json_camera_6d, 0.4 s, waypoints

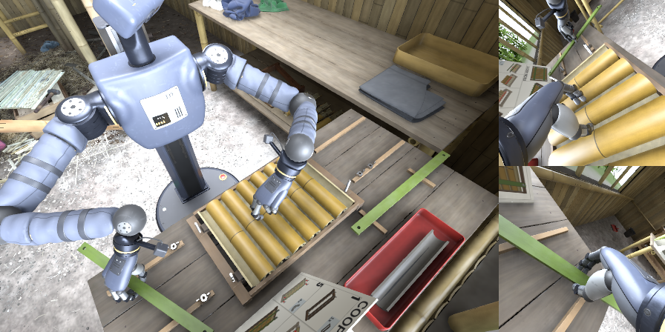R -305 326 706, 6 61 79, -47 71 -52, 25, tips 16 27 124, 23 67 125, 7 66 125, -10 42 56, -22 42 51. L 55 125 780, 10 64 76, 78 -52 34, 50, tips 15 -15 124, 24 -79 125, 6 -80 125, -10 -42 56, -22 -41 51. Base. Camera 1552, -7 -62 -79
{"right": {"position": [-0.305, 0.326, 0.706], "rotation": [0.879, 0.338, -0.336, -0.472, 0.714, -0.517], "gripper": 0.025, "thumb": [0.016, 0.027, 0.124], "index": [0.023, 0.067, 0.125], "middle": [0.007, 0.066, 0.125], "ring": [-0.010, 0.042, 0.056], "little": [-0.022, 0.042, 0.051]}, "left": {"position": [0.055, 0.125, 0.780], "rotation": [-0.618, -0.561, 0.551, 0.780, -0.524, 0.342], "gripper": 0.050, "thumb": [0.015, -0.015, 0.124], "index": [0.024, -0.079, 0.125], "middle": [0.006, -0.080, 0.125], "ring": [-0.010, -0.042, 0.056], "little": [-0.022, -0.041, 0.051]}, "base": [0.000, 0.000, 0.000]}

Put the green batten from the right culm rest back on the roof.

{"right": {"position": [-0.269, 0.272, 0.669], "rotation": [0.950, 0.204, -0.237, -0.306, 0.763, -0.569], "gripper": 0.010, "thumb": [0.017, 0.048, 0.118], "index": [0.022, 0.057, 0.122], "middle": [0.005, 0.054, 0.121], "ring": [-0.010, 0.041, 0.057], "little": [-0.021, 0.042, 0.051]}, "left": {"position": [0.122, 0.074, 0.763], "rotation": [-0.890, -0.315, 0.331, 0.453, -0.705, 0.546], "gripper": 0.050, "thumb": [0.015, -0.015, 0.124], "index": [0.024, -0.079, 0.126], "middle": [0.006, -0.079, 0.125], "ring": [-0.010, -0.040, 0.062], "little": [-0.022, -0.040, 0.055]}, "base": [0.000, 0.000, 0.000]}
